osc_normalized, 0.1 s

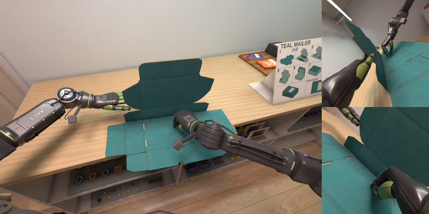R 485 22 865, 28 20 -94, 76 55 35, 0, tips 14 50 121, 22 52 126, 4 50 123, -12 51 122, -28 53 109. L 478 261 906, 20 -45 -87, -37 79 -49, 30, tips 55 -104 74, 26 -145 94, 5 -153 102, -18 -145 97, -40 -123 85. Base. Head 12 46. Camera 100 18 1381, 68 14 -72, 20 -98 0

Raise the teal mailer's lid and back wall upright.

[0.000, 0.000, 0.000, 0.000, 0.000, 0.000, 1.00, 0.000, 0.000, 0.000, 0.000, 0.000, 0.000, 0.000, 0.000, 0.000, 0.000, 0.000, 0.000, 0.000, 0.000, 0.000, -0.043, -0.027, -0.006, 0.000, 0.000, 0.000, 0.38, 0.000, 0.000, 0.000, 0.000, 0.000, 0.000, 0.000, 0.000, 0.000, 0.000, 0.000, 0.000, 0.000, 0.000, 0.000, 0.000, 0.000, 0.000, 0.000, 0.000]
